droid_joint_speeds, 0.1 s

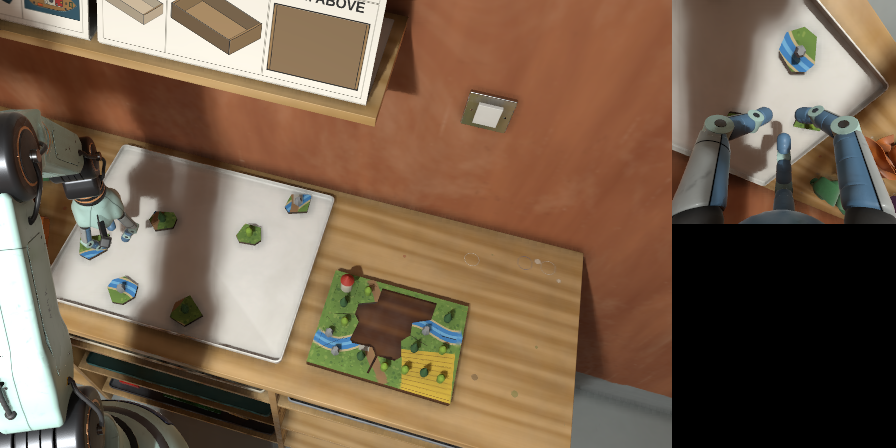R joints -24 30 115 -4 32 -71, 407 183 111, 0 -1 -100, -14 99 -1, 30, tips 0 -24 147, 20 11 147, -20 11 146. Torso joints 321. Base. Camera -83 -381 1200, 51 10 -85, 27 -96 4

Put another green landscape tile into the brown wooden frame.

[-0.31, 0.29, -0.33, -0.04, 0.06, 0.41, 0.78, 0.000, 0.000, 0.000, 0.000, 0.000, 0.000, 0.000, 0.000, 0.000, 0.000, 0.000, 0.000, 0.00]
